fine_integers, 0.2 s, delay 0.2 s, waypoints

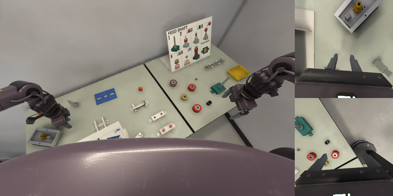R 359 -421 193, 0 0 -100, -100 0 0, 110. L 311 445 91, -12 5 -99, 85 52 -8, 39. Base. Camera 120 -1 725, 48 -1 -88, -1 -100 0
35947,-42142,19300,22165,-22257,-25,11000,31115,44478,9132,-14849,-26233,233,3888,0,0,0

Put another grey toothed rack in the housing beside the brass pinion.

35933,-42150,19313,22282,-22184,-95,11000,32999,34455,9132,-22322,-20185,773,3888,-21,5,3
